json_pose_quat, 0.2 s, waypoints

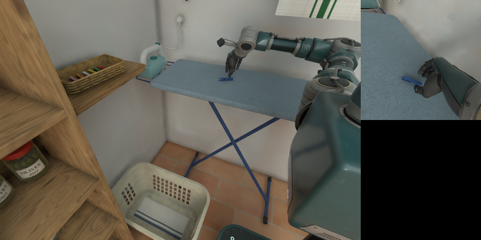R 366 -577 925, 7 -1 -100, 38 -93 3, 32, tips 15 23 124, 21 70 125, 4 70 125, -12 71 121, -28 72 109. Camera 221 311 1320, 33 -70 -63, -91 -42 0
{"arm": {"position": [0.366, -0.577, 0.925], "rotation": [0.011, 0.981, 0.193, 0.032], "gripper": 0.032, "thumb": [0.015, 0.023, 0.124], "index": [0.021, 0.070, 0.125], "middle": [0.004, 0.070, 0.125], "ring": [-0.012, 0.071, 0.121], "little": [-0.028, 0.072, 0.109]}}

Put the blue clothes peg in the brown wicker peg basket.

{"arm": {"position": [0.372, -0.576, 0.905], "rotation": [0.006, 0.974, 0.221, 0.036], "index": [0.021, 0.069, 0.125], "middle": [0.004, 0.069, 0.125], "ring": [-0.012, 0.070, 0.121]}}
